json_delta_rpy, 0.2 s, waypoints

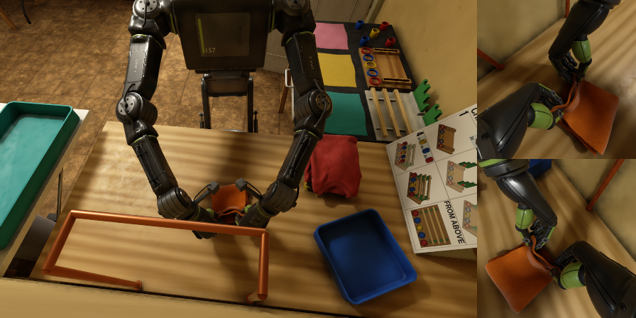R 578 -51 42, -52 12 -84, 77 49 -41, 0, tips 18 45 122, 20 60 126, 3 57 125, -12 52 121, -28 54 109. L 569 44 38, -53 -12 -84, -77 48 41, 0, tips 20 -46 122, 27 -60 127, 4 -52 124, -13 -50 122, -27 -52 109. Base. Camera 825 11 812, -52 3 -86, 5 100 0

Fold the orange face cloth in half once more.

{"right": {"position": {"x": 1.0, "y": 3.1, "z": -0.4}, "rotation": {"roll": -0.3, "pitch": 0.5, "yaw": 0.0}, "thumb": {"thumb_x": 1.0, "thumb_y": 22.9, "thumb_z": -12.0}, "index": {"index_x": -0.4, "index_y": -18.8, "index_z": -7.5}, "middle": {"middle_x": 0.9, "middle_y": -7.1, "middle_z": -3.6}, "ring": {"ring_x": 0.0, "ring_y": -0.1, "ring_z": 0.0}}, "left": {"position": {"x": 1.5, "y": 5.7, "z": 0.6}, "thumb": {"thumb_x": -0.6, "thumb_y": -22.7, "thumb_z": -12.0}, "index": {"index_x": -6.7, "index_y": 20.9, "index_z": -8.5}, "middle": {"middle_x": 0.1, "middle_y": 4.3, "middle_z": -2.3}, "ring": {"ring_x": 0.0, "ring_y": 0.1, "ring_z": 0.0}, "little": {"little_x": 0.1, "little_y": -0.4, "little_z": 0.0}}, "base": {"forward": -0.2, "left": 0.0, "turn_left": 0.0}}
